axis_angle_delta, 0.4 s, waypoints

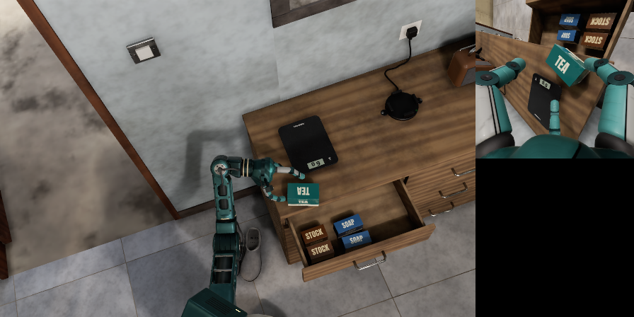R 501 -355 946, -26 -66 -71, 26 66 -71, 105, tips 0 -61 152, 53 31 153, -53 31 153. Camera -188 -184 2588, 45 -2 -89, -30 -95 -13

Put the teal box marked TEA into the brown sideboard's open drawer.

position: 0.0 0.0 -1.6; gripper: 10.6; thumb: 0.0 0.0 0.0; index: 0.0 0.0 0.0; middle: 0.0 0.0 0.0
